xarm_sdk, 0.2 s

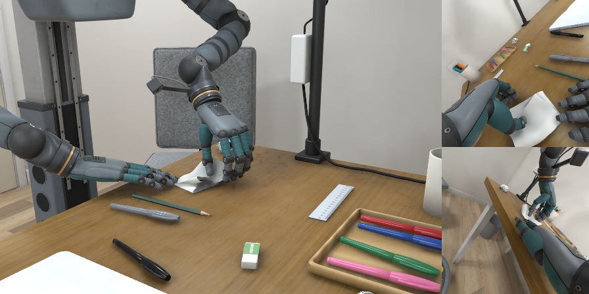R 240 -114 698, 21 23 -95, 62 72 31, 30, tips 55 104 74, 27 143 97, 4 154 102, -18 145 97, -40 123 85. L 386 0 763, 7 -9 -99, -94 33 -10, 42, tips 18 -18 124, 21 -75 125, 4 -75 125, -12 -76 122, -28 -78 110. Camera 869 -703 1085, -54 79 -30, 83 56 -2
right.set_servo_cartesian([240.3, -114.0, 697.9, 162.1, 0.5, 139.2])
right.set_gripper_position(264)
right.move_thumb(55.3, 103.8, 74.1)
right.move_index(26.7, 143.4, 97.1)
right.move_middle(4.1, 153.9, 101.7)
right.move_ring(-17.7, 144.9, 96.9)
right.move_little(-39.6, 122.5, 84.7)
left.set_servo_cartesian([385.8, 0.3, 763.2, -174.4, -3.4, -109.8])
left.set_gripper_position(371)
left.move_thumb(18.2, -18.2, 124.0)
left.move_index(20.9, -75.0, 125.2)
left.move_middle(3.8, -75.1, 125.1)
left.move_ring(-12.3, -75.6, 121.8)
left.move_little(-28.0, -77.9, 109.6)

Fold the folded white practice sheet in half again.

right.set_servo_cartesian([236.5, -118.9, 687.5, 164.8, -0.1, 139.2])
right.set_gripper_position(133)
right.move_thumb(56.0, 104.3, 74.2)
right.move_index(26.8, 143.3, 97.2)
right.move_middle(2.4, 132.5, 120.5)
right.move_ring(-17.8, 144.9, 96.9)
left.set_servo_cartesian([393.2, 7.1, 761.0, -174.7, -2.9, -109.8])
left.set_gripper_position(361)
left.move_thumb(13.0, -19.6, 123.7)
left.move_index(20.7, -74.9, 125.1)
left.move_middle(3.6, -74.8, 124.8)
left.move_ring(-12.4, -75.5, 121.7)
left.move_little(-28.0, -77.4, 109.5)
